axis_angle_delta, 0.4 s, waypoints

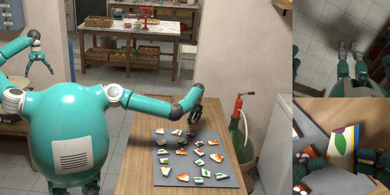R 21 -758 60, 0 0 -100, 54 -84 0, 41, tips 0 -30 130, 12 29 131, -12 28 131. L 420 128 314, 0 0 -100, 0 -100 0, 126, tips 0 75 145, 12 -74 147, -12 -74 147. Base. Camera -1276 41 993, 83 -30 -46, -32 -95 4

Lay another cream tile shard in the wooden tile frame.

right position: 11.1 5.1 0.9; rotation: 0.00 -0.01 1.00 36.2; gripper: 2.7; thumb: 0.0 0.8 -0.4; index: 0.0 -0.7 -0.3; middle: 0.0 -0.7 -0.3
left position: 0.0 -0.1 0.1; rotation: -0.68 -0.73 -0.07 0.2
base: 0.0 0.0 0.0
